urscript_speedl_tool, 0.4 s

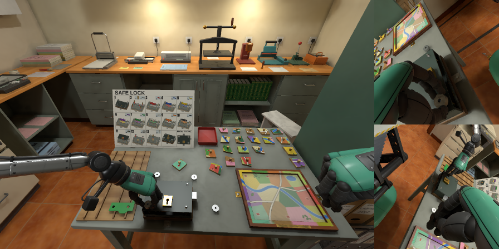R 289 316 156, 0 100 0, -100 0 8, 0, tips 15 59 118, 22 44 122, 5 40 120, -10 42 57, -21 42 51. L -134 519 262, 0 100 -1, -100 0 -1, 17, tips 16 -31 124, 25 -62 125, 7 -63 125, -10 -43 56, -22 -42 51. Base. Head 6 34. Camera 1398, 0 60 80, 100 1 0

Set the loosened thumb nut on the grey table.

speedl(in_tool([0.000, 0.000, 0.000, 0.00, 0.00, 0.00]), a=5) # right
rq_move(255) # right
set_thumb([0.000, 0.000, 0.000]) # right
set_index([0.000, 0.000, 0.000]) # right
set_middle([0.000, 0.000, 0.000]) # right
set_ring([0.000, 0.000, 0.000]) # right
set_little([0.000, 0.000, 0.000]) # right
speedl(in_tool([0.001, 0.001, 0.000, -0.01, -0.01, -1.20]), a=5) # left
rq_move(250) # left
set_thumb([0.000, 0.000, 0.000]) # left
set_index([0.000, 0.000, 0.000]) # left
set_middle([0.000, 0.000, 0.000]) # left
set_ring([0.000, 0.000, 0.000]) # left
set_little([0.000, 0.000, 0.000]) # left
set_base([0.000, 0.000, 0.000])
set_head([0.00, 0.00])
